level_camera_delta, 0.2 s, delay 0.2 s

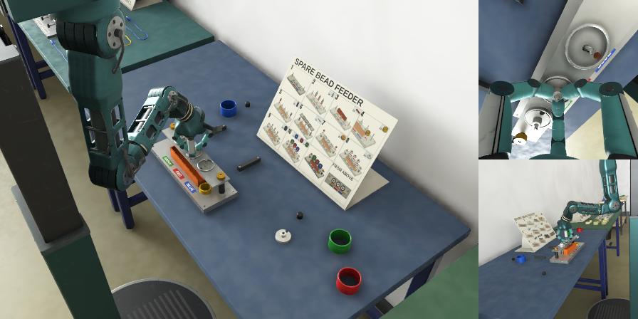R -156 999 1094, 0 100 0, -83 0 -56, 11, tips 0 -16 136, 12 7 136, -10 6 136. Base. Camera 1078, -1 69 73, 100 1 0

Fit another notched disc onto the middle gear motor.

R500501500500500500517t500491501i508504501m490505500 B500500500
